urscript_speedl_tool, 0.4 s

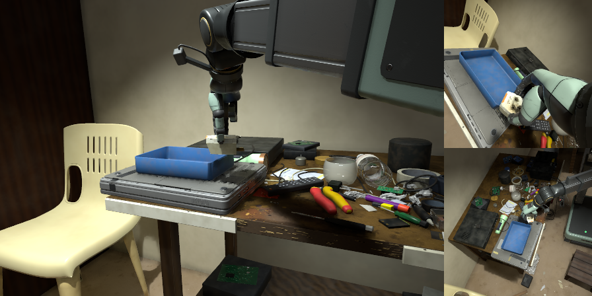R -5 103 643, 0 100 -1, 2 1 100, 43, tips 15 16 124, 24 73 125, 6 76 125, -10 43 56. Camera 254, -1 20 98, 100 3 0

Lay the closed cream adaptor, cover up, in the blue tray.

speedl(in_tool([0.159, 0.164, 0.025, 0.00, 0.00, 0.00]), a=5)
rq_move(180)
set_thumb([0.000, 0.000, 0.000])
set_index([0.000, 0.000, 0.000])
set_middle([0.000, 0.000, 0.000])
set_ring([0.000, 0.000, 0.000])
